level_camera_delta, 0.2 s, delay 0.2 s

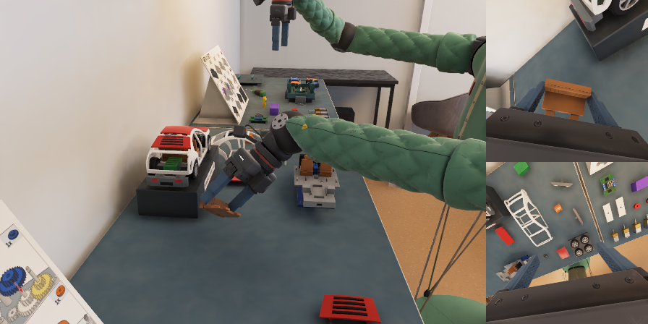R 122 149 1379, 0 100 0, 32 0 95, 110. L -47 402 762, -70 70 -13, 51 62 60, 80. Camera 1336, 0 38 93, 100 -1 0

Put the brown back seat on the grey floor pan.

R500500500500500500500 L506498495477522496494
